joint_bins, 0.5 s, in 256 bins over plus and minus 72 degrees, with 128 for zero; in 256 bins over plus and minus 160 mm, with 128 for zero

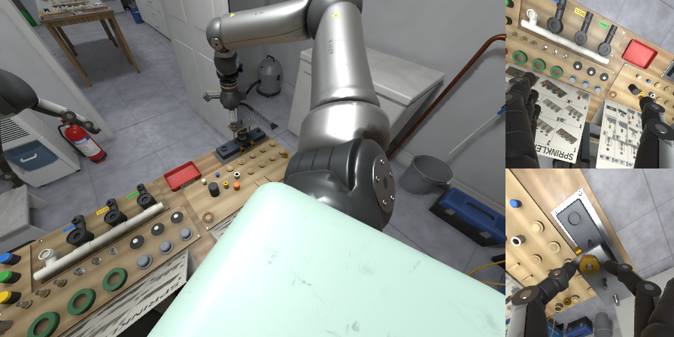R joints -43 117 29 89 -73 20 156, 493 -535 147, 0 0 -100, 67 -74 0, 35, tips 0 -27 145, 23 102 129, 0 25 147, -23 102 130. L joints 133 -14 -121 57 -83 57 -118, 557 -68 363, 0 0 -100, 0 -100 0, 126, tips 0 76 145, 23 -74 147, 0 -74 147, -23 -74 147. Torso joints 730. Camera 96 -68 621, 33 -52 -79, -84 -54 0

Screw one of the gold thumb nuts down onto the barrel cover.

136 134 112 131 139 134 49 70 128 128 128 128 128 128 128 128 127 128 128 128 128 128 128 128 128 128 128 255 128 128 128 128 128 128 128 128 128 128 128 128 128
